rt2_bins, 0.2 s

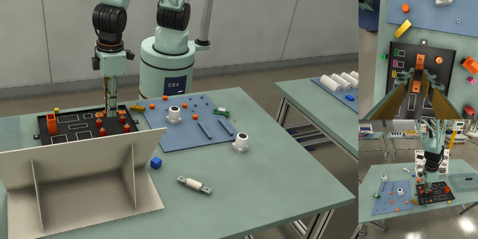R 554 -449 876, 0 0 -100, 100 0 0, 21. Base. Camera 1671 -719 1617, -74 37 -56, 38 92 10

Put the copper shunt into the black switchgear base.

0 129 128 121 128 128 128 255 128 128 128
